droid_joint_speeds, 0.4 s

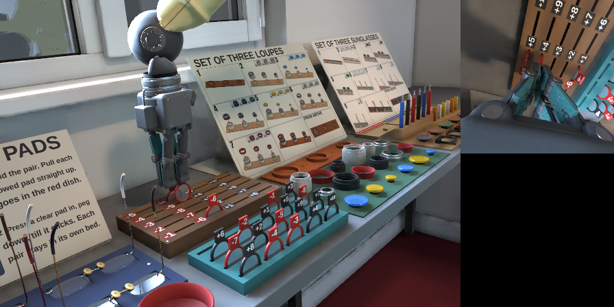R joints 141 3 32 100 -29 -50 -40, 715 25 57, 0 0 -100, -100 10 0, 3. Torso joints 405. Camera 198 463 294, 63 -72 -30, -77 -64 -8

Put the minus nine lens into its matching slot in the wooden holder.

[-0.03, -0.01, -0.01, 0.00, -0.01, 0.03, 0.00, 1.00, 0.000]
